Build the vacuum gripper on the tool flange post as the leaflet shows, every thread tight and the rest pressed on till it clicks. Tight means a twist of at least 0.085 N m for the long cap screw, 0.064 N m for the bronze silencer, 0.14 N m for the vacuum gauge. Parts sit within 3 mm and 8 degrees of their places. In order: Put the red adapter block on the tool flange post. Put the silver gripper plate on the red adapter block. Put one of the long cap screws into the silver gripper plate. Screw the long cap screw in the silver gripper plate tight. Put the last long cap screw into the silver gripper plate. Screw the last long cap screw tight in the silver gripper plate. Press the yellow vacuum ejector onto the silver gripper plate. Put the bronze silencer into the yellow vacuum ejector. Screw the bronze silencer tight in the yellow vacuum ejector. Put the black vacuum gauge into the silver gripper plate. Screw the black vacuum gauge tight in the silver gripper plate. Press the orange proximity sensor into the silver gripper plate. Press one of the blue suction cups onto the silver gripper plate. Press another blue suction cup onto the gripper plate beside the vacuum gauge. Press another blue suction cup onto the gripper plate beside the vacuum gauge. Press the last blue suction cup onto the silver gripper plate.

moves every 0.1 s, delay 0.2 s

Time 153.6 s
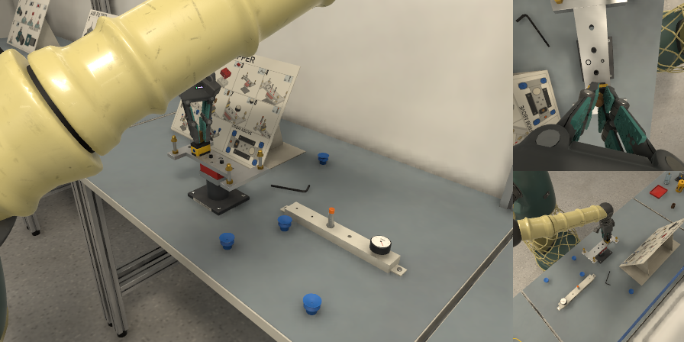C528 R466603487500600500407500463011e527500394

R500500500500508500500
R500500500500518500500
R499500500500532500500e495491501
R499500500500545500500
R500500500500550500500e490484502
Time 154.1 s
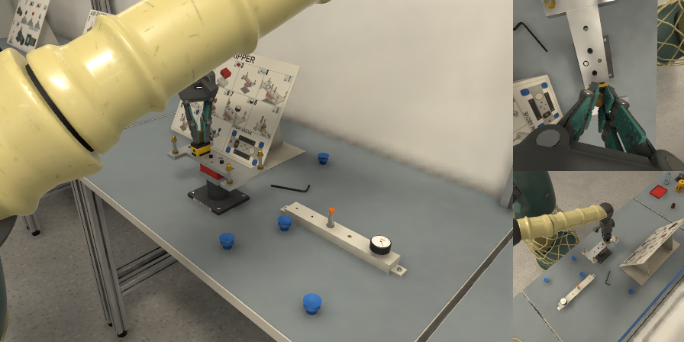C528 R466603487500600500403500476011e527499394

R499500499500550499500
R499500500500551499500e488482503
R500500500500552500500
R500500500500553500500
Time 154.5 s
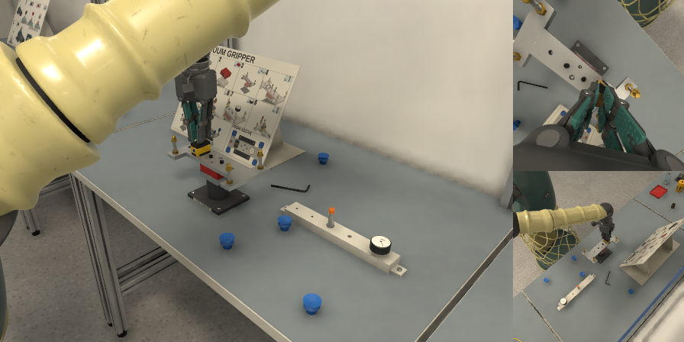C528 R466603487500600500412500547011e522492395

R499500500500553500500e482480505
R499500500500554499500
R500500500500555500500e478478506
R500500500500555500500
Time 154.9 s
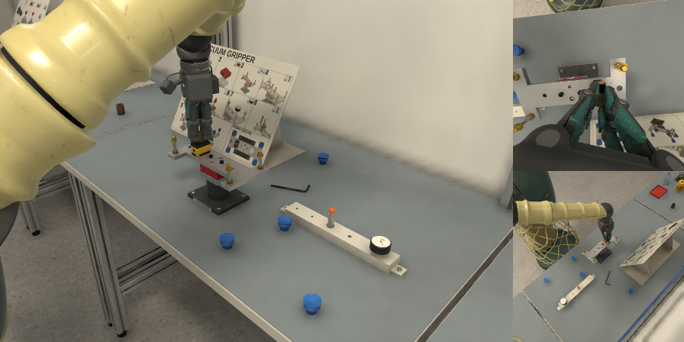C528 R466603487500600500473500596011e516483397

R500500500500556500500e473477508
R499500500499556499500
R499500500499555499500e467477509
R499500500500555500500
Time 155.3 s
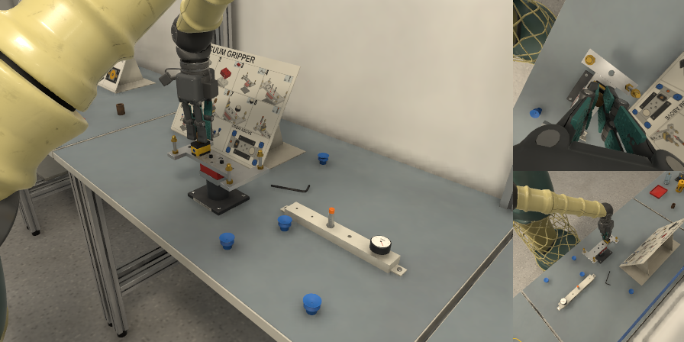C528 R466603487499600501555500583011e505473399

R500500500500555500500
R500500500499555500500
R499500500499556499500e461482511
R500500500500556499500
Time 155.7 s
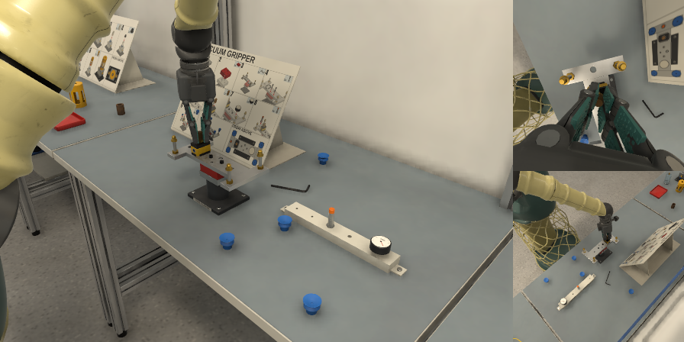C528 R466603487500600501599500513011e490463403

R500500500500555500500
R500500500500555500500
R500500500500555500500
R500500500500555499500
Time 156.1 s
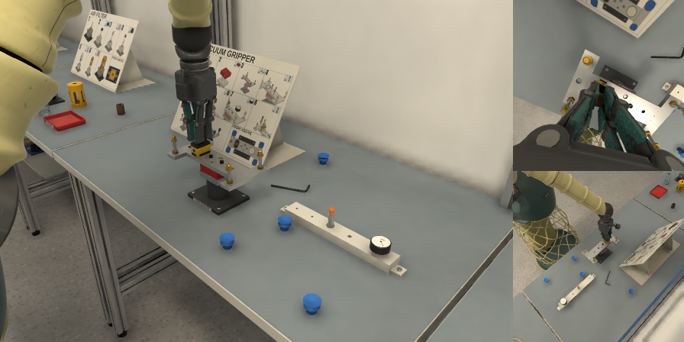C528 R466603487500600500574500433011e472455408

R500501500499555499500e458496512
R500500499500555500500
R500500499500555500500
R500501499500552499500
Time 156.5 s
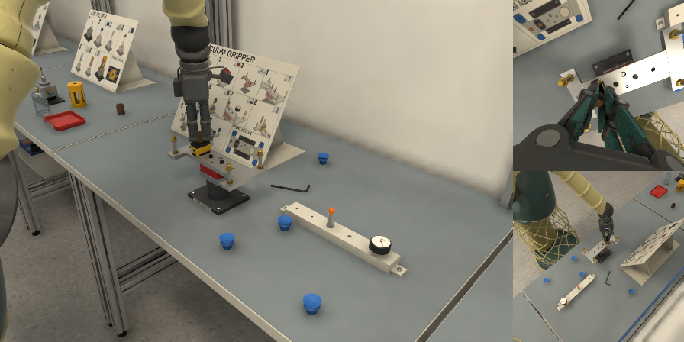C528 R466603487500600500498500400011e453452413

R499501500500548499500e472502509
R499501500500545499500e490501504
R500501499500544500500e500500501
R500501499500543501500e502500500
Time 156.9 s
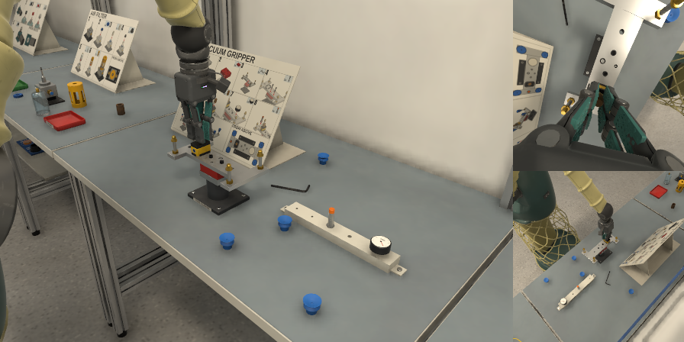C528 R466603487501600500426501432011e437452417

R500501499500535500500e499501500
R499501499500525500500
R499501499500513500500e498501501
R499501500499504500500
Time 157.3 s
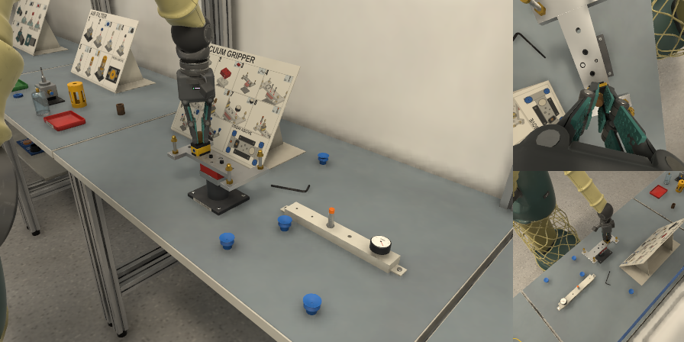C528 R466603487500600500401500488011e436452418

hold
hold
R500501500500499500515
R500501500500498500513
